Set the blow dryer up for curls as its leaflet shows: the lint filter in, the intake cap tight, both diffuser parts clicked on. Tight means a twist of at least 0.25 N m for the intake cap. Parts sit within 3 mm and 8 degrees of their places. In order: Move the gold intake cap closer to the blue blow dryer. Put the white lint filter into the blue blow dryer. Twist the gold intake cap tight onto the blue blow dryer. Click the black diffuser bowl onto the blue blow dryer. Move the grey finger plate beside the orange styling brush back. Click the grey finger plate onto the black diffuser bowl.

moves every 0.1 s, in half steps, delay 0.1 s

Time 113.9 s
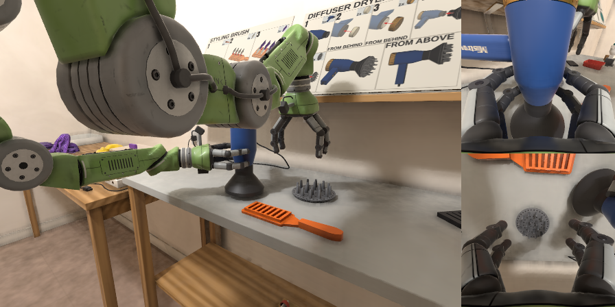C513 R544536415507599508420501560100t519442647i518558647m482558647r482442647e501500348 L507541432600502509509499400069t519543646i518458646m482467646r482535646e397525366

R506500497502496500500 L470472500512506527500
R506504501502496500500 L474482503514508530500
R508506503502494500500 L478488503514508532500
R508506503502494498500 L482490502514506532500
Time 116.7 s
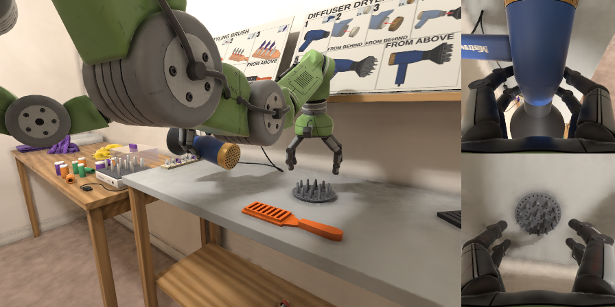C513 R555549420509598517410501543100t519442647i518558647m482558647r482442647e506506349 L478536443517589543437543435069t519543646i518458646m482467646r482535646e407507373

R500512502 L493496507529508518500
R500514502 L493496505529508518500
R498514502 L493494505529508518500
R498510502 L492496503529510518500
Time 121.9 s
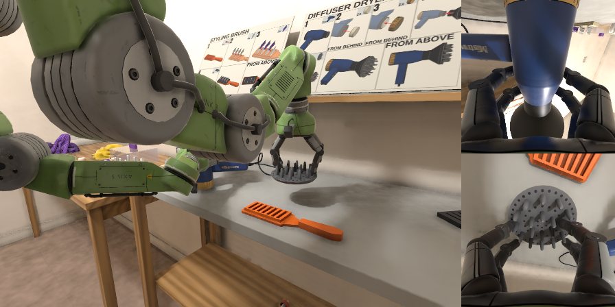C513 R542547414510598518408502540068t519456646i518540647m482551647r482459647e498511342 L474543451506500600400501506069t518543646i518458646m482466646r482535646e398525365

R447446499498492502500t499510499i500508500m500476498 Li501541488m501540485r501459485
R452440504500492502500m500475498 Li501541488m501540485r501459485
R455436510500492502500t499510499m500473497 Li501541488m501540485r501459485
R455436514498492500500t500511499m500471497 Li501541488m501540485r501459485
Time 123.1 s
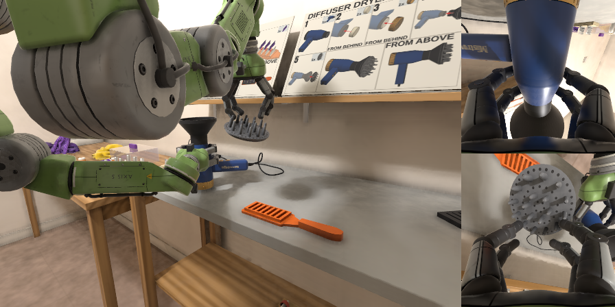C513 R511510423506598519403502523061t518469646i518546646m482521642r482458647e488487347 L474543451506500600400501506069t518543646i518458646m482466646r482535646e398525365

R462480519t500491501i500495500m500519505
Rt500491501i500493501m500524506
Ri500494500m500518503 L499498496
R501498496
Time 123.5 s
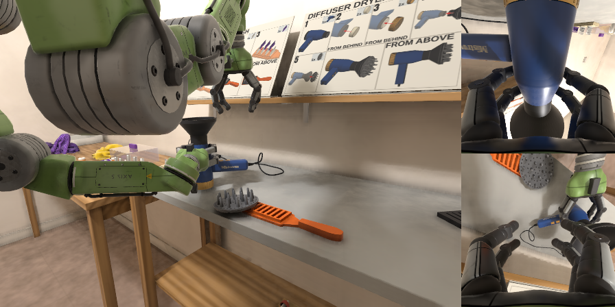C513 R504507427506598518402502520067t518461647i518544647m482532646r482459647e485483351 L473543451506500600400501506069t518543646i518458646m482466646r482535646e398525365

hold
Ri500499500
hold
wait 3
R501498496498494498500t500499500i500501500m500502500r500499500
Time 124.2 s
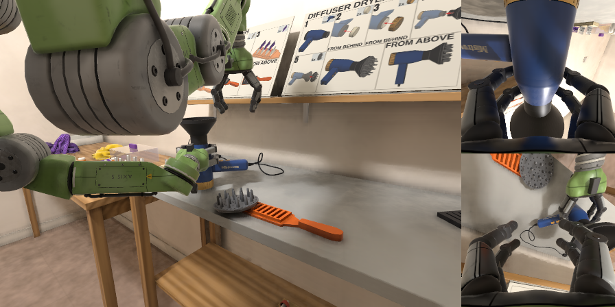C513 R505507427505598519402501520066t518459647i518541646m482540647r482459647e486483350 L473543450506500600400501506069t518543646i518458646m482466646r482535646e398525365

R503498494498486498500t500493500i500506500m500507500r500494500
R507498489496478499500t500488500i500512500m500512500r500488500
R508500487494472499500t500484500i500516500m500516500r500484500
R508502487492468497500t500482500i500518500m500518500r500482500
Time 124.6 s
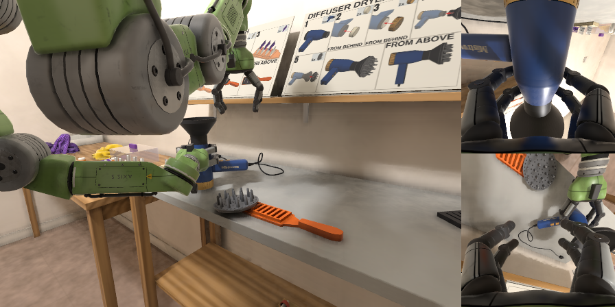C513 R505507426505598518401502513073t518455647i518544647m482544647r482456647e486483350 L473543450506500600400501506069t518543646i518458646m482466646r482535646e398525365

R508504487492466497500t501483500i500518500m500518500r500482500
R506508485492466497500t501487500i500516499m500516499r500484499
R506510483492466497500e501490496 Le502502500
R504512483492466497500t500494499i500505500e501494496
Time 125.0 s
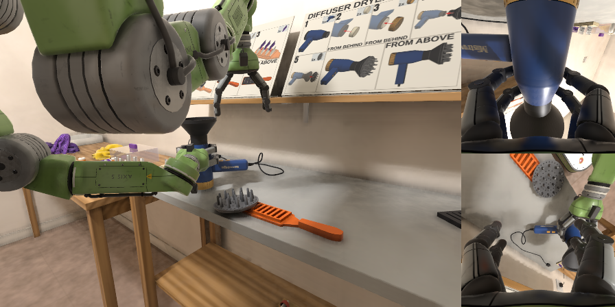C513 R507508424503599513401504489119t518433647i518567647m482567647r482433647e487481351 L474543450506500600400501506069t518543646i518458646m482466646r482535646e398525365

R504516483492466497500t500497499r500499500e502500498
R504520483492466497500e500506498
R504522481492466497500e499506496
R502526482492466497500i500499500e497512494
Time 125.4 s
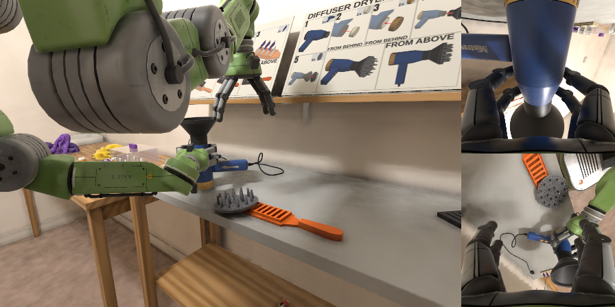C513 R509512420502600506408505462126t519426646i518575646m482574646r482426646e487481350 L473543450506500600400501506069t518543646i518458646m482466646r482535646e398525365

R500528482492466497500e497514494
R498530482492466497500e495514493
R498532482492466497500e495514491
R496540482492466497500e492518489
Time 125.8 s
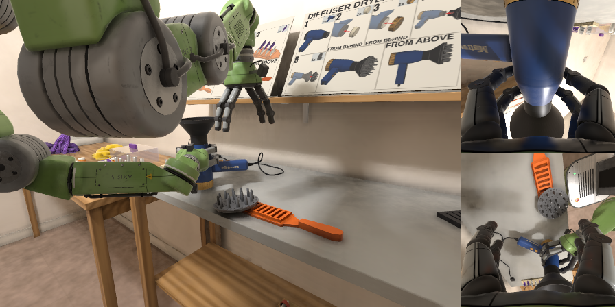C513 R509518416504600501421503439126t519426646i518574647m482574646r482426646e487484348 L473543450506500600400501506069t518543646i518458646m482466646r482535646e397525365

R492544483494466497500e493524491 Le500500500
R489548481494466497500e490532489 Le502498500
R489552481492466497500e490534487 Le502496500
R487556482492470497500e490530483
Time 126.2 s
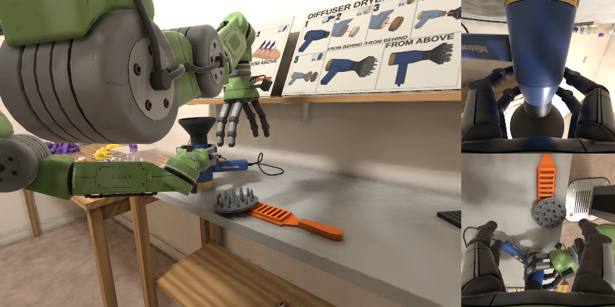C513 R508527413506600497438501421126t519426646i518574646m482574646r482426646e485489345 L474543450506500600400501506069t518543646i518458646m482466646r482535646e397525365

R487560482494474497500e490530483 Le502498500
R487560482496478499500
R488562484496482499500
R484564486496484499500 L500496498
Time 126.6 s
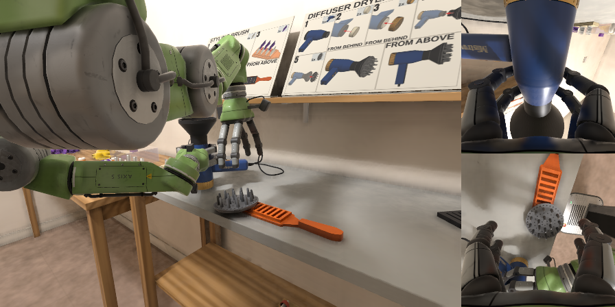C513 R506540409509599493456498410126t519426646i518574646m482574646r482426646e483496342 L473543450506500600400501506069t518543646i518458646m482466646r482535646e398525365

R482566488498486498500
R484562488498488498500
R486554488498490498500
R487538492500492500500
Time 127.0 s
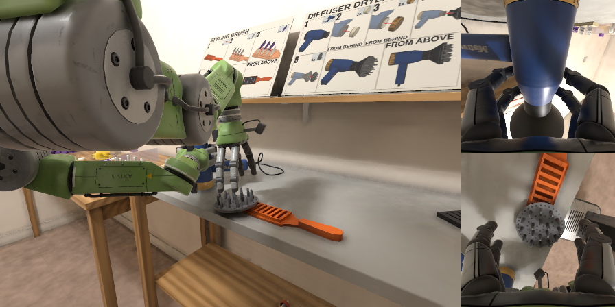C513 R503554407511599491465495406126t519426646i518574646m482574646r482426646e481504339 L474543450506500600400501506069t518543646i518458646m482466646r482535646e398525365

R489526495500494500500
R494512497
hold
hold
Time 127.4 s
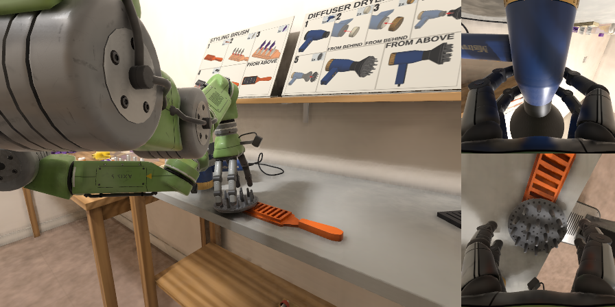C513 R501560406512599491470495405126t519426646i518574646m482574646r482426646e480508338 L474543450506500600400501506069t518543646i518458646m482466646r482535646e398525365

R500504498t500504500i500497500m500496500r500504500
R500510498t500505502i500493502m500493502r500507502
R498516498t500514504i500480505m500480505r500520505
R498518498t500503501i500496501m500496501r500504501
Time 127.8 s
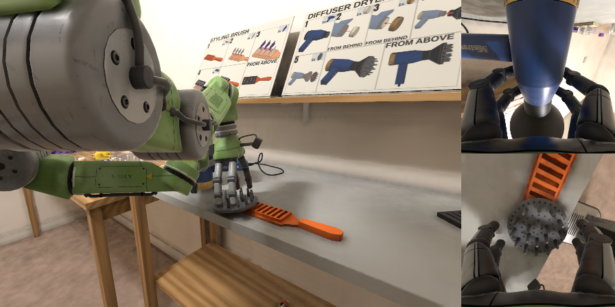C513 R501562406511599491469495405123t519430647i518569648m482569647r482431647e480509338 L474543450506500600400501506069t518543646i518458646m482466646r482535646e398525365

R497518496500500500500t500508501i500488502m500487502r500513502
R499518496t500494498i500509497m500510497r500490497
R500516498t500494498i500509497m500510497
R499516496i500510497m500511497r500490497
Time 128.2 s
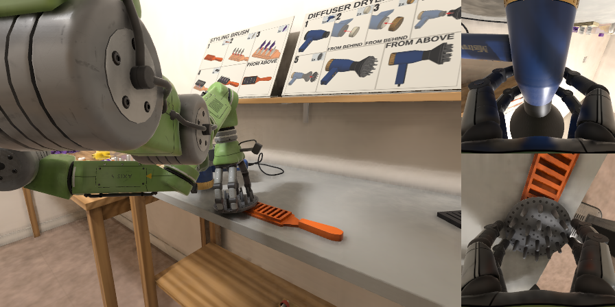C513 R501565406511599491469495405114t519434648i518564649m482564648r482435648e480510338 L473543450506500600400501506069t518543646i518458646m482466646r482535646e398525365

Ri500505498m500504498r500496498
R498500498i500501500m500501500
R498498498m500499500r500501500
Ri500499500
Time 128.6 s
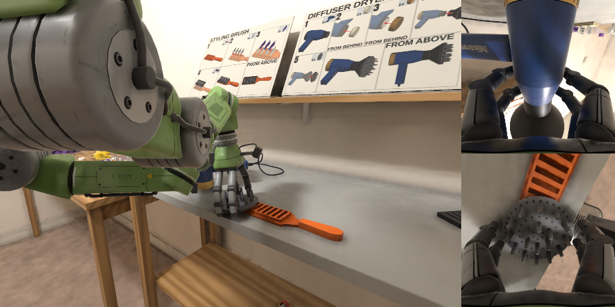C513 R501567406511599491469494405125t519430647i518571647m482571646r482429646e480511337 L474543450506500600400501506069t518543646i518458646m482466646r482535646e398525365

Rt500504500i500497500m500497500r500504500
R500496498t500510500i500492500m500492500r500509500
Rt500511500i500488500m500488500r500513500
Rt500509500i500489500m500488500r500513500
R499498496t500500501i500495501m500495501r500506501
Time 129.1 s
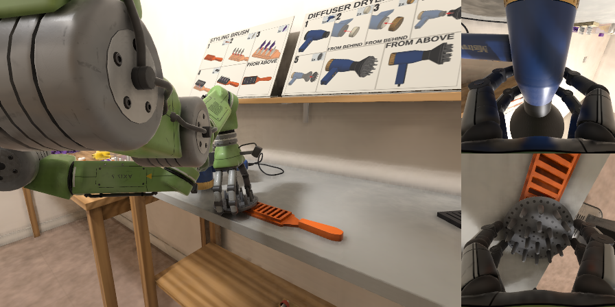C513 R501567406511599491469495405112t519437647i518565647m482565647r482436646e480511337 L474543450506500600400501506069t518543646i518458646m482466646r482535646e398525365

Rt500508503i500482503m500482503r500518503
Rt500518503i500469503m500468503r500531502
R500498498t500522502i500466502m500465502r500537501
Rm500467501
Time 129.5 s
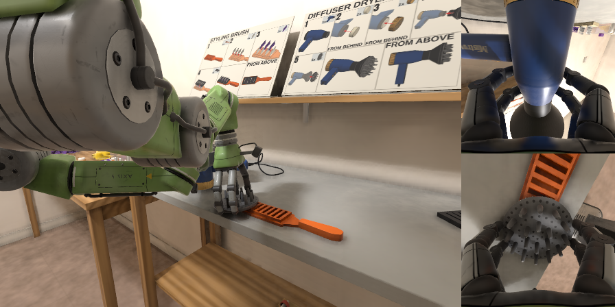C513 R501566406511599491469495405108t519437648i518561647m482561647r482438646e480511337 L474543450506500600400501506069t518543646i518458646m482466646r482535646e398525365

hold
Rt499521502
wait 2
R500490500
R502482502
R507472505
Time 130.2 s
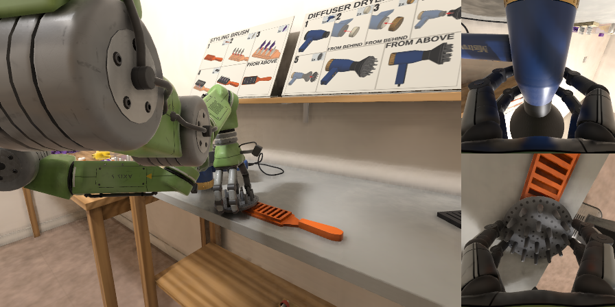C513 R501565406511599491469495405108t519438648i518562647m482561647r482438646e480511337 L474543450506500600400501506069t518543646i518458646m482466646r482535646e398525365

R513468506
R521466507
R527470506
R529476506
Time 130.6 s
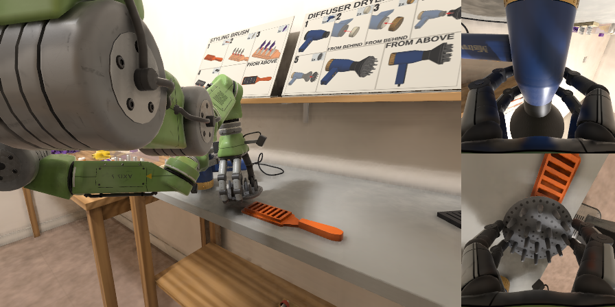C513 R504560408511599491469495405108t519438648i518562647m482561647r482438646e481508340 L474543450506500600400501506069t518543646i518458646m482466646r482535646e398525365

R527482504
R520488501
R514494500
R508498499
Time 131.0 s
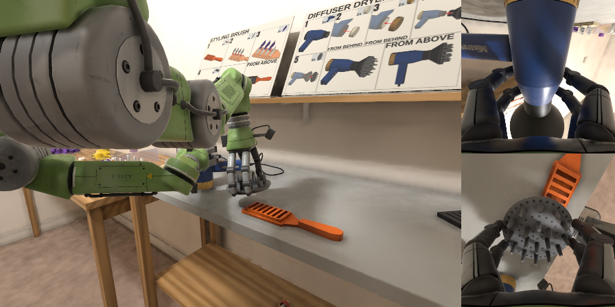C513 R510556409511599491469494405108t519438648i518562647m482561647r482438646e483505342 L474543450506500600400501506069t518543646i518458646m482466646r482535646e398525365

hold
hold
hold
R500486500
R501472506502498502500
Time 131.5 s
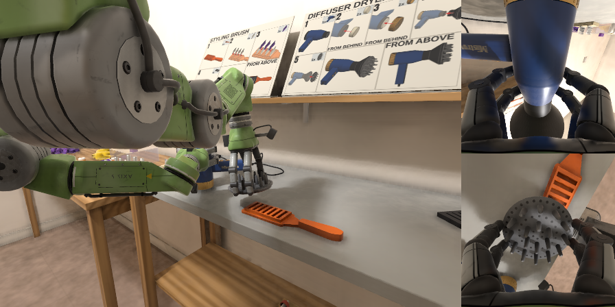C513 R511556410511599491469494405108t519438648i518562647m482561647r482438646e484505343 L474543450506500600400501506069t518543646i518458646m482466646r482535646e398525365

R503458510503496504500
R504448512503496506500
R502438516505496505500
R498434518505496505500
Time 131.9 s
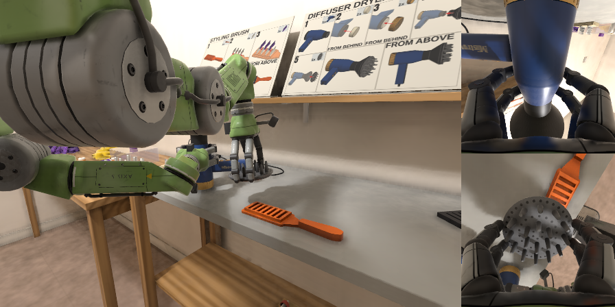C513 R511549412509599492471495404108t519438648i518562647m482561647r482438646e485501345 L474543450506500600400501506069t518543646i518458646m482466646r482535646e398525365

R494434517505496505500
R492434517505496505500
R490434515505496505500e504448514 Le500500500
R488434516505496505500
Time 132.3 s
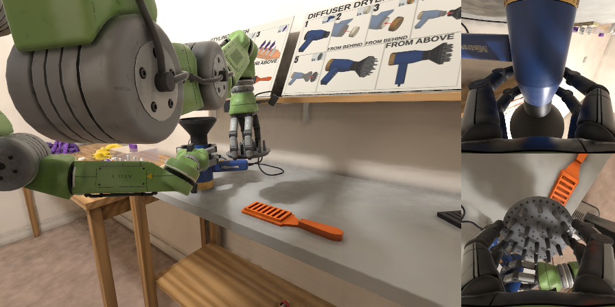C513 R510533417505600497475498403108t519438648i518562647m482561647r482438646e486492348 L474543450506500600400501506069t518543646i518458646m482466646r482535646e398525365

R486434516503496504500t499520502i501467501m501467501r501537501
R484436514503496504500
R478436517503496504500
R473440522503496504500
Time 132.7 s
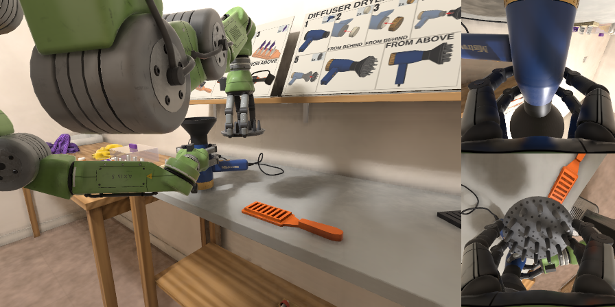C513 R507520421502600499478499402108t519438648i518561647m482561647r482438647e486481351 L474543450506500600400501506069t518543646i518458646m482466646r482535646e398525365

R468448529503494504500
R464460533503494504500
R457472538502494502500
R451482541502496500500
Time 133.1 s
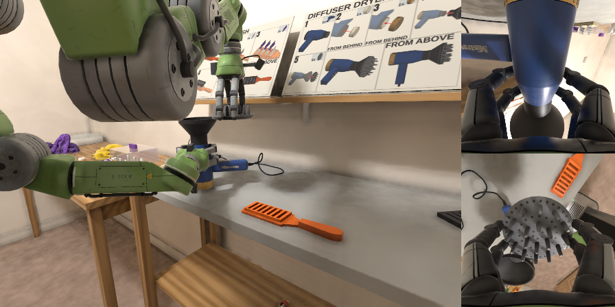C513 R500510427500600500482500402108t519438648i518561647m482561647r482438647e485472356 L474543450506500600400501506069t518543646i518458646m482466646r482535646e398525365

R449490541502496500500i501467501m501467501r501538500
R453494541500496500500e483494539
R453494541502496500500e481494539
R449494541502496500500e479492537
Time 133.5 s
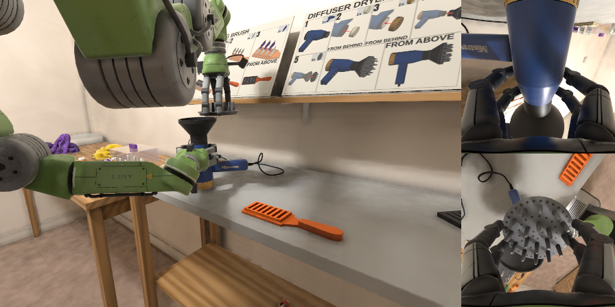C513 R490509437500600500485500401108t519438648i518561647m482561647r482438647e481469363 L473543450506500600400501506069t518543646i518458646m482466646r482535646e398525365

R447498541i501467501m501467501r501538500e479494539 Le502498500
R449502539i501467501m501467501r501538500
R452506535i501467501m501467501r501538500
R458508530i501467501m501467501r501538500
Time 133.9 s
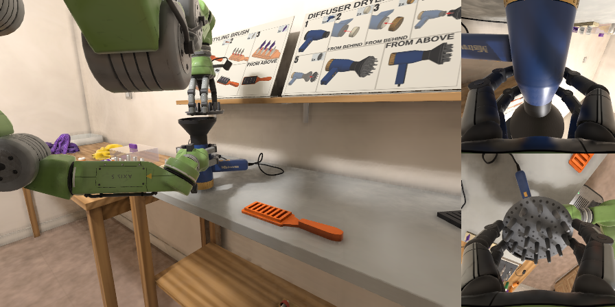C513 R479509446500600499486500401108t519438648i518561647m482561647r482438647e476467372 L473543451506500600400501506069t518543646i518458646m482466646r482535646e397525365

R469508522i501467501m501467501r501538500
R480506513i501467501m501467501r501538500
R490502503i501467501m501467501r501538500
Ri501467501m501467501r501538500
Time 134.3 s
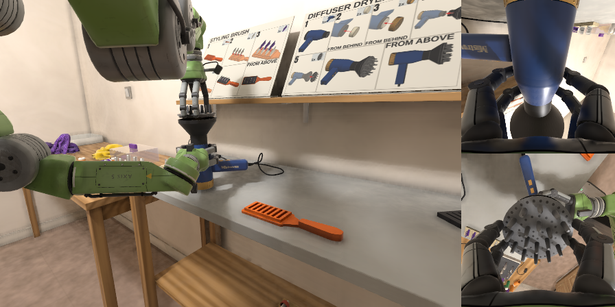C513 R473511451500600500486500401108t519438648i518562647m482561647r482438647e473466376 L473543451506500600400501506069t518543646i518458646m482466646r482535646e398525365

Ri501467501m501467501r501538500
R501498496i501467501m501467501r501538500
Ri501467501m501467501r501538500
Ri501467501m501467501r501538500
R501498496t498520502i501467501m501467501r501538500
Ri502467501m502467501r501538500
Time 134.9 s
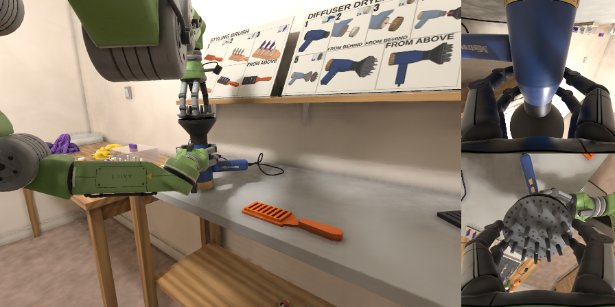C513 R473511451500600500486500401108t519438648i518561647m482561647r482438647e473466376 L473543451506500600400501506069t518543646i518458646m482466646r482535646e397525365

Ri502467501m502467501r502538500
R501498496i502467501m502467501r501538500
Ri501467501m501467501r501538500
Ri501467501m501467501r501538500
R501498494i501467501m501467501r501538500
R503500492i501466501m501467501r501538500
R505502491i501466501m501467501r501538500
R505502493i501467501m501467501r501538500
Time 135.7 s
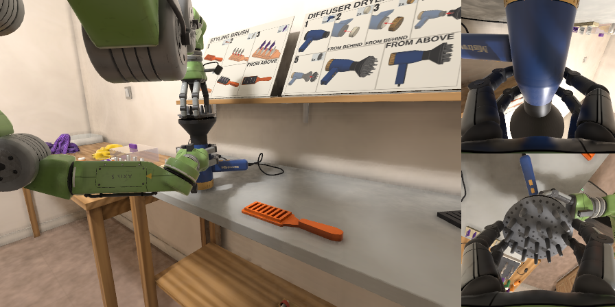C513 R473511451500600500486500401108t518437648i518561647m482561647r482438647e473467376 L473543451506500600400501506069t518543646i518458646m482466646r482535646e397525365

R503502494i501467501m501467501r501538500
R501502494i501466501m501467501r501538500
R499502494i501466501m501467501r501538500
R499502494
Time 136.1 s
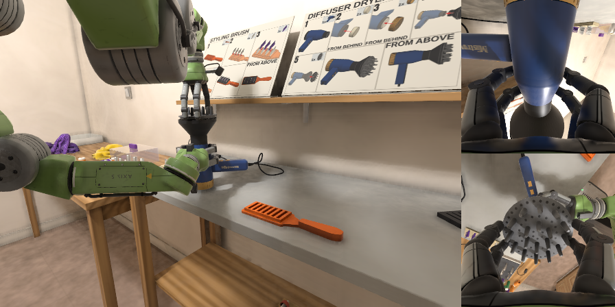C513 R474512450500600500486500401108t518437648i518561647m482561647r482438647e474468375 L473543451506500600400501506069t518543646i518458646m482466646r482535646e397525365

R501502494
R501504496
R501506496
hold
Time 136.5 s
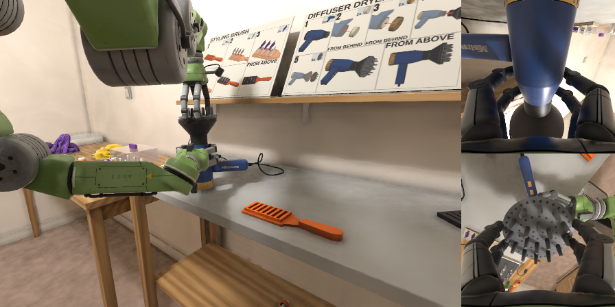C513 R474513450500600500486500401108t518437648i518561647m482561647r482438647e474468375 L473543450506500600400501506069t518543646i518458646m482466646r482534646e398525365

R499506496
R499508496
R501508496
R501510496
R501512496
R501514496
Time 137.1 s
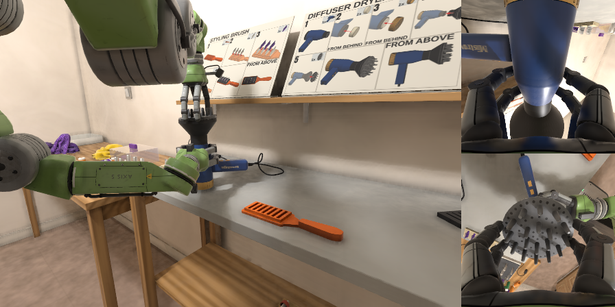C513 R474513450500600501486501401108t518437648i518561647m482561647r482438647e474469375 L473543450506500600400501506069t518543646i518458646m482466646r482534646e398525365

hold
R501514494t500519502i501467501m501466501r501538500
hold
R501514494
